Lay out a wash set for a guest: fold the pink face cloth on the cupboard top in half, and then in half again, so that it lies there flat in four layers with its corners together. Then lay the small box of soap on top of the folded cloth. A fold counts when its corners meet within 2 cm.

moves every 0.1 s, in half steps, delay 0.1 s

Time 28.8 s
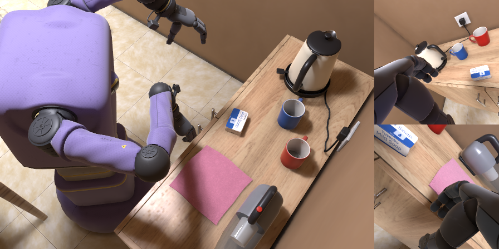C560 R490757391483598509577519439042t517506606i526564606m507564606e472687330 L496683430500600499401500489083t517511604i526408607m507408607e462675495

R481492516521488513500
R485490511521488513500
R490488506522488510500
R493486500523488507500
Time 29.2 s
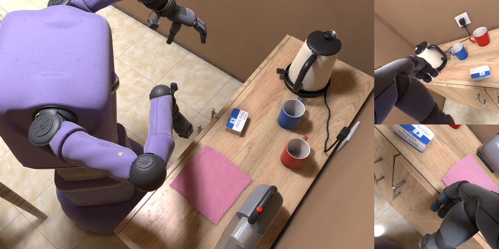C560 R487755395472593523579536451042t517506606i526564606m507564606e469688323 L495682430500600499401500489083t517511604i526408607m507408607e462675495

R494486494523488507500
R497486488522490506500
R500486479520492502500
R500486472519492501500
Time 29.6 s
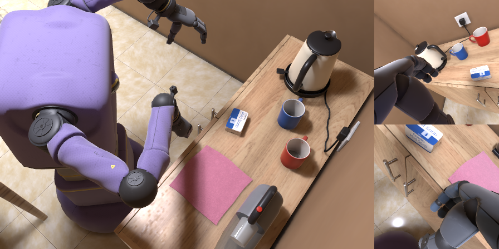C560 R486752393465587535581547464042t517506606i526564606m507564606e462690312 L495682430500600499401500489083t517511604i526408607m507408607e462675495

R501484467518492499500
R503486461515494498500
R503486457513494495500
R501486451512494493500
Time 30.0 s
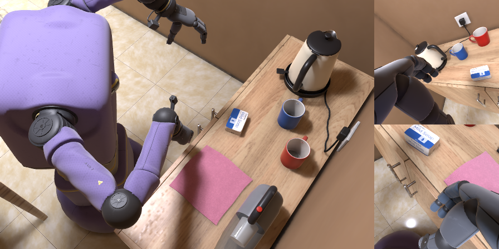C560 R487750385464582544583550475042t517506606i526564606m507564606e452692301 L495682430500600499401500489083t517511604i526408607m507408607e462675495

R501488446509496492500
R499488443506496490500
R498488441503496489500
R497486439500496488500
